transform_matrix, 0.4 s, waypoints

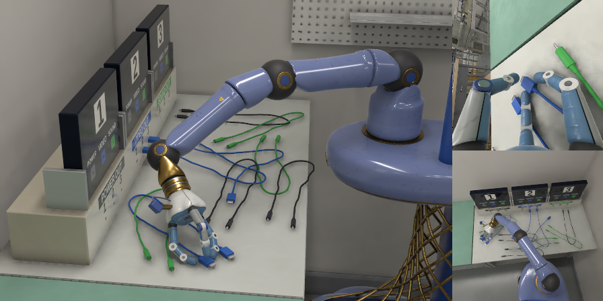R 491 490 818, -46 67 -58, 33 -48 -81, 30, tips 0 -25 147, 21 8 145, -21 8 145. Base. Camera 303 1726 1645, 10 -90 -42, -99 -12 1
matrix: 0.826 0.332 -0.456 0.491 0.564 -0.479 0.673 0.490 0.005 -0.813 -0.582 0.818; gripper: 0.030; thumb: 0.000 -0.025 0.147; index: 0.021 0.008 0.145; middle: -0.021 0.008 0.145
base: 0.000 0.000 0.000

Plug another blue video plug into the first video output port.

matrix: 0.825 0.331 -0.457 0.490 0.565 -0.480 0.671 0.490 0.003 -0.812 -0.584 0.814; gripper: 0.022; thumb: 0.000 -0.018 0.147; index: 0.016 0.009 0.147; middle: -0.016 0.009 0.147
